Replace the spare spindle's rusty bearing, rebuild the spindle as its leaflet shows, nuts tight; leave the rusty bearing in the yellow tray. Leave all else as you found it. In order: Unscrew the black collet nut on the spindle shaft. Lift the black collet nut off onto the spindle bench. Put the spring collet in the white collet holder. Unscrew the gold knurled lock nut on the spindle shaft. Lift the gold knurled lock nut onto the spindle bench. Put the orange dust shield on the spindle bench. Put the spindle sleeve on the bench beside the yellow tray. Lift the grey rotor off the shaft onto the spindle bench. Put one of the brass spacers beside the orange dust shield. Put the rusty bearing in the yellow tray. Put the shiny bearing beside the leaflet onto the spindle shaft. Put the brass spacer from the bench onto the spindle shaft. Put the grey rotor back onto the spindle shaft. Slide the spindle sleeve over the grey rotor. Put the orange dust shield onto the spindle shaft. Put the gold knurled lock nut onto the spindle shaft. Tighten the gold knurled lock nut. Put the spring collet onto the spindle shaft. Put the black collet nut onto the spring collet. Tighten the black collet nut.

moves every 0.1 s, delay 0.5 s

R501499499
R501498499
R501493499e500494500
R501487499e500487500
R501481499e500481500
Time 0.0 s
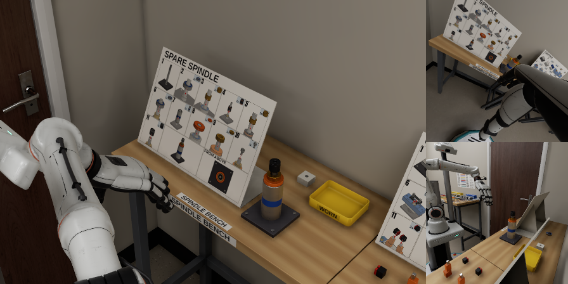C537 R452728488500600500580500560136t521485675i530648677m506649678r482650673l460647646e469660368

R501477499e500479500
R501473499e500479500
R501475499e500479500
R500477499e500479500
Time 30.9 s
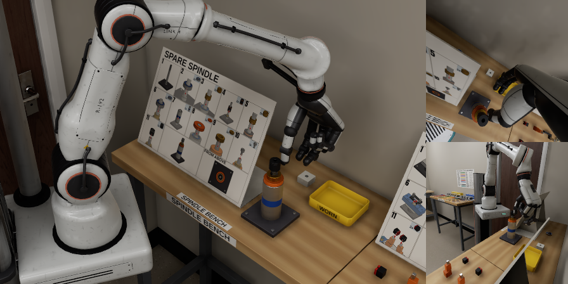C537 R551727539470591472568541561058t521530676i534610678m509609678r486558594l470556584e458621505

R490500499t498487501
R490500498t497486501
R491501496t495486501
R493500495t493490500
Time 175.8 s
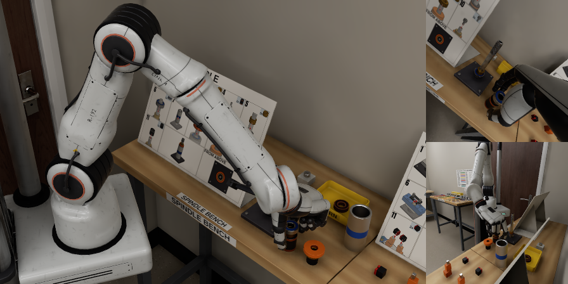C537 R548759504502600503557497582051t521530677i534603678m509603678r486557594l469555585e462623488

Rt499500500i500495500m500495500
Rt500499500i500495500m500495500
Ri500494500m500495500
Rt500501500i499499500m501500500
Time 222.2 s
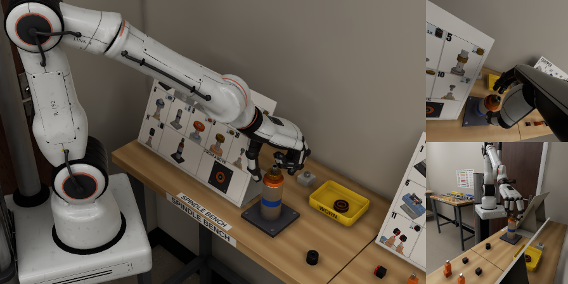C537 R538731530504600501592496539065t521523677i534609678m509610678r486557593l470556585e420616495

R503498501501485500500
R503499502501490500500
R503501503498495504500
R503504503493498510500
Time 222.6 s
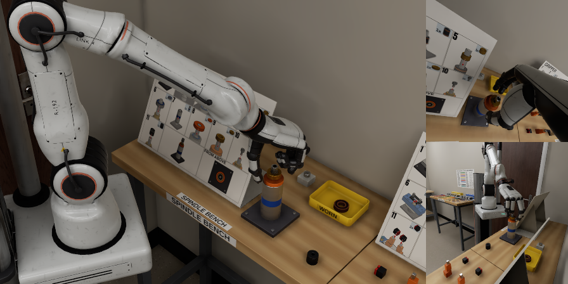C537 R539731530504600502585496553065t521523677i534609678m509610678r486557593l470556585e423616496

R505506504489500513500
R505507504488500514500
R504507503488500514500
R503507501488500513500
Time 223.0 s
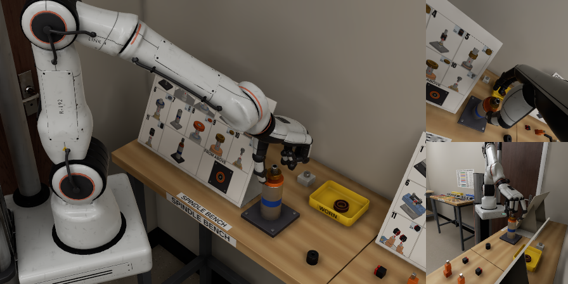C537 R540731531503600502575496566065t521523677i534609678m509610678r486557593l470556585e428616496

R502507501488500513500
R501506500490500511500
R500504500493500508500
hold
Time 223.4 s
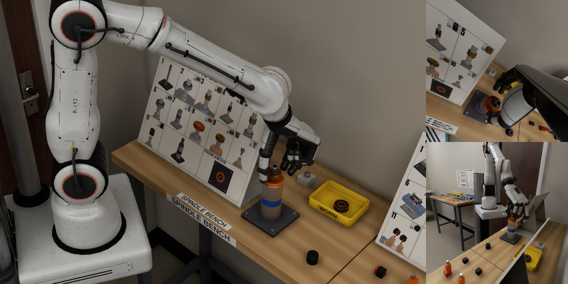C537 R541734532481597484572525565065t521523677i534609678m509610678r486557593l470556585e443617499

hold
hold
R499499499499500500500
R500499500
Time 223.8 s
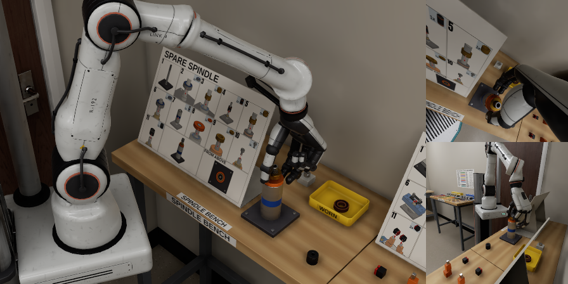C537 R541736532466589471567545559065t521523677i534609678m509610678r486557593l470556585e453619503

R500500506
R499500511
R501499513
R504499512
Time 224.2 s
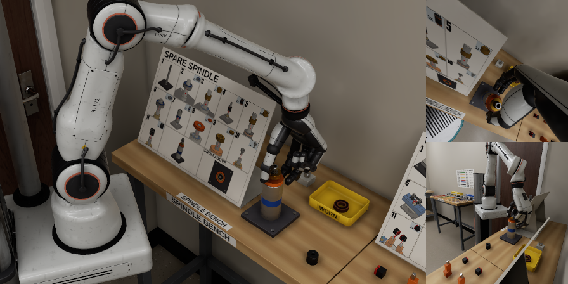C537 R540737532465588469566547559065t521523677i534609678m509610678r486557593l470556585e455620504

R506499510t500505500
R506498509
R507498508t498510499
R508499507t497512499
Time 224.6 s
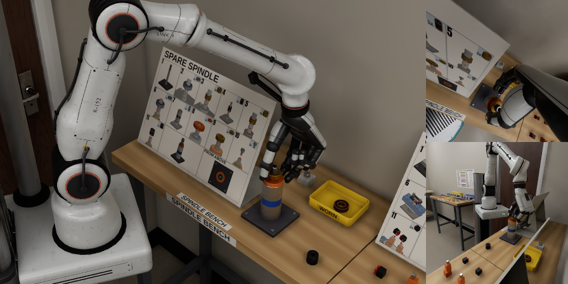C537 R541737536465588468566548558069t521519677i534609678m509610678r486557593l470556585e456621505

R509499505t495513499
R510499503t493512499
R511499500t492509499
R510500497t491504499
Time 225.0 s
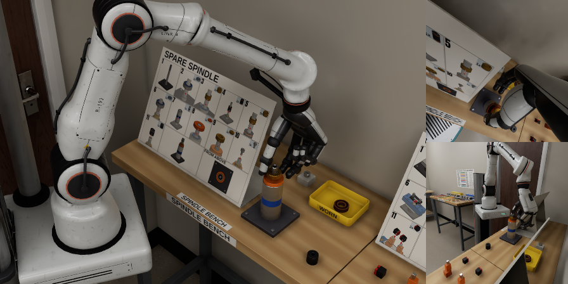C537 R542737539464588469566548558072t524516677i534609678m509610678r486557593l470556585e458621506

R510500495t490503499
R509501493t489499499
R507501491t490496500
R505499491t496494500
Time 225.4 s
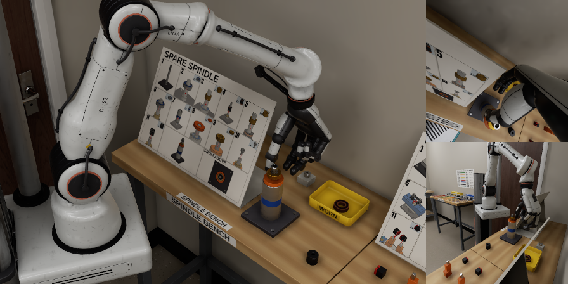C537 R545737542464588468566548558061t527527677i534609678m509610678r486557593l470556585e460622508

R503499490t497492501
R502499489t498490501
R500499489t499488501
R497499489t501487501
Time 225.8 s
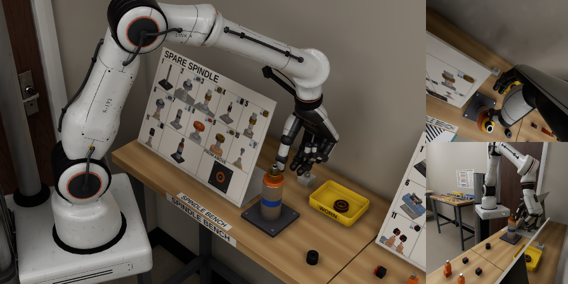C537 R550737541464588468566548558056t518532675i534609678m509610678r486557593l470556585e464624508

R495500490t503487501
R493500491t504488501
R491499492500500500500t505490501
R490499494t507492501
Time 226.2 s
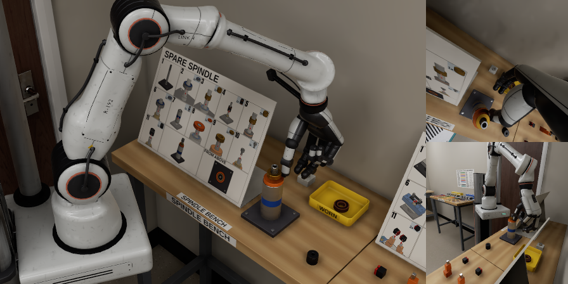C537 R552737537465588468566547558058t516530676i534609678m509610678r486557593l470556585e465624507

R489499496t508494501
R489499498t509496501
R489499500t509499500
R489500502t508502500
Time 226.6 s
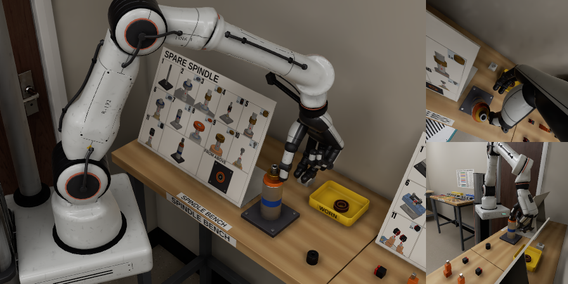C537 R551737534465588468566547559066t515523676i534609678m509610678r486557593l470556585e464624506

R490500505t507505500
R491499506t506507500
R492499507t505509500
R494499509t504511500
